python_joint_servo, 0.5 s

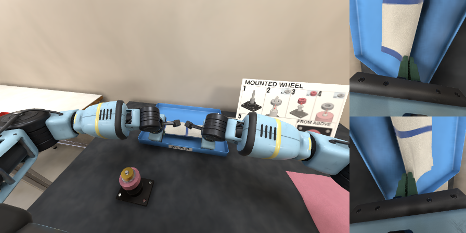R joints 110 23 -92 99 51 -79 -8, 588 -57 889, 53 1 -85, 85 -1 53, 2. L joints 110 37 -92 107 52 -75 -15, 588 149 888, 52 -2 -85, -85 0 -52, 2. Torso joints 400. Base. Camera 201 16 1316, 77 14 -63, 18 -98 0
right.servo_j([1.922, 0.394, -1.613, 1.736, 0.889, -1.382, -0.146])
right.gripper.move(0.002)
left.servo_j([1.916, 0.649, -1.605, 1.861, 0.912, -1.305, -0.263])
left.gripper.move(0.002)
torso.move(0.400)
base.move(0.000, 0.000, 0.000)

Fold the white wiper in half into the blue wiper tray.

right.servo_j([1.915, 0.399, -1.634, 1.767, 0.888, -1.389, -0.117])
right.gripper.move(0.000)
left.servo_j([1.916, 0.657, -1.634, 1.893, 0.914, -1.308, -0.233])
left.gripper.move(0.000)
torso.move(0.401)
